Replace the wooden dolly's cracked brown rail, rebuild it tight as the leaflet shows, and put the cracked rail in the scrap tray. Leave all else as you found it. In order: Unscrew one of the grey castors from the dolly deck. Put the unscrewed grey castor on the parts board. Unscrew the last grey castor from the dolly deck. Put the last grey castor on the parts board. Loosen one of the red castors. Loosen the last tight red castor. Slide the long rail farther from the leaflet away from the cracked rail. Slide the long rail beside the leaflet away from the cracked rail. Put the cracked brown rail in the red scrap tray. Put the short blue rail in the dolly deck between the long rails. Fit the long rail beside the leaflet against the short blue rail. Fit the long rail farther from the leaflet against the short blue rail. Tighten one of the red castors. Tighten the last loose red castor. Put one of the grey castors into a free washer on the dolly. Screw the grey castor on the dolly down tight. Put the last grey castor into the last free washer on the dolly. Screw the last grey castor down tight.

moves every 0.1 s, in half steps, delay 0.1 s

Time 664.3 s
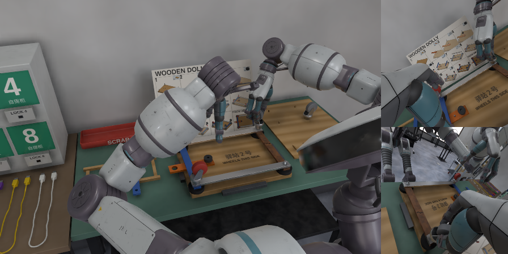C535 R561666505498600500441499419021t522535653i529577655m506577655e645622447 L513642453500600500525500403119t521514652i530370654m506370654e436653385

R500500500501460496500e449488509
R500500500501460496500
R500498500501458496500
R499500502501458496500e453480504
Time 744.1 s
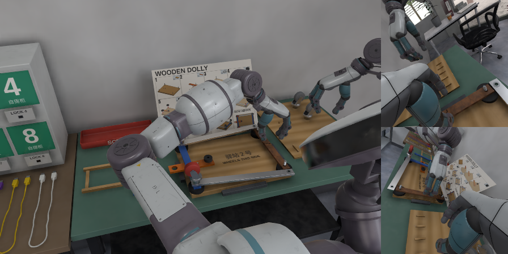C535 R622654494500600500404500527039t521528653i530587655m506587654e716613403 L570671477500600500403500475046t521475653i530409655m506409655e458637405

hold
Li500501500m500501500
L500510500t500499500
L500522500t500495499i500504499m500502499
L502530501t500499500i500501500m500501500
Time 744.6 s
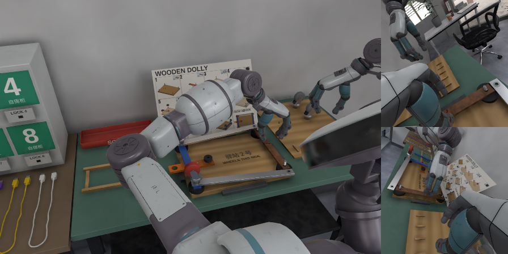C535 R622654494500600500404500527039t521528653i530587655m506587654e716613403 L570672477500600500403500475045t521475653i530410655m506410655e458638405

L502530501t500497500i500503500m500502500
L503528499t500501500i500499500m499500500
L501528498m499500500
L499528497t500501500m500499500
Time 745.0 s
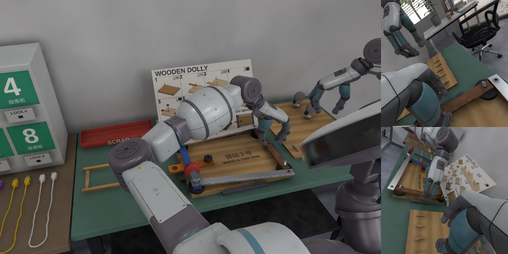C535 R622654494500600500404500527039t521528653i530587655m506587654e716613403 L570678477500600500403500475041t521472653i530412654m506411654e458642404

L496526499
L498516499
hold
hold
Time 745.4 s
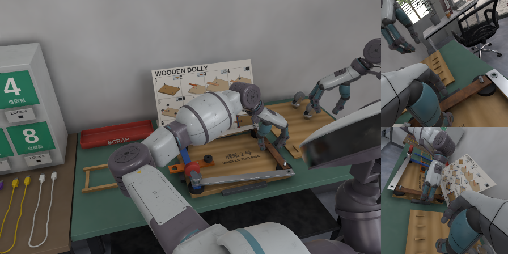C535 R622654494500600500404500527039t521528653i530587655m506587654e716613403 L570682477500600500403500475042t521473653i530411654m506411655e458644404

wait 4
L500498500
hold
hold
hold
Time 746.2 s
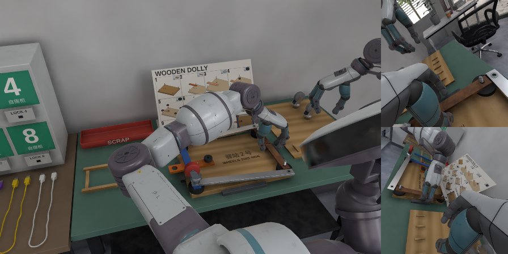C535 R622654494500600500404500527039t521528653i530587655m506587654e716613403 L570682477500600500403500475042t521473653i530411654m506411655e458644404

Lt500497500i500502500m500504500
Lt500496500i500504500m500505500
Lm500505500
Lt500497500i500504500m500505500
Lt500497500i500504500m500505500
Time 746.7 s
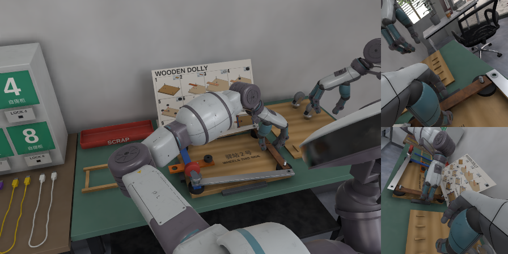C535 R622654494500600500404500527039t521528653i530587655m506587654e716613403 L570682477500600500403500475034t521469653i530415654m506416655e458644404

Lm500505500
Lt500497500i500504500m500505500
Lt500497500i500504500m500505500
Lt500497500m500505500
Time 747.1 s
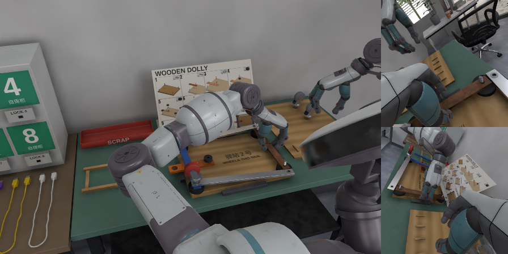C535 R622654494500600500404500527039t521528653i530587655m506587654e716613403 L570682477500600500403500475026t522467653i530419654m506421655e458644404

Lt500497500i500504500m500500499
Lt500501500i500504500m500499499
hold
Lt500495499i500501499m500502499
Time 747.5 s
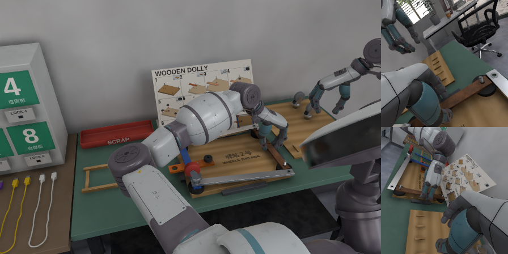C535 R622654494500600500404500527039t521528653i530587655m506587654e716613403 L570682477500600500403500475024t522467653i530423655m506422654e458644404

Lt501484496i500508497m500506498
Lt502474493i500514495m500509497
Lt503473491i500517494m500509497
Lm501509497
Lm501510496
L502496501
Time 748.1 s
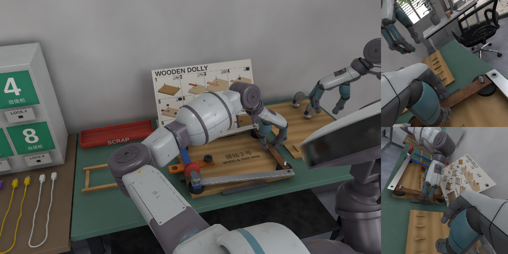C535 R622654494500600500404500527039t521528653i530587655m506587654e716613403 L570682477500600500403500475019t522463653i530424654m506423654e458644404

L502494501
L500490500
L498494499
L498492499t502480493i499514495m500508497e496488501
